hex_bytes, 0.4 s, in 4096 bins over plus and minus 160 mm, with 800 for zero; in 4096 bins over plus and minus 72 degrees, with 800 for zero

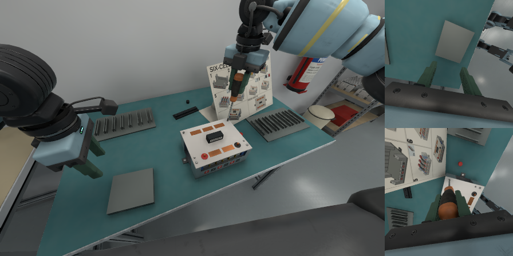R 154 230 406, 1 100 1, 75 0 -66, 29. L -232 287 153, 0 100 -1, 35 -1 -94, 52. Base. Head -9 47. Camera 478, 0 73 68, 100 0 0

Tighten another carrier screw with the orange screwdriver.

7F681F8017EA7FFD7AFFF800800800800800800863800800800800800
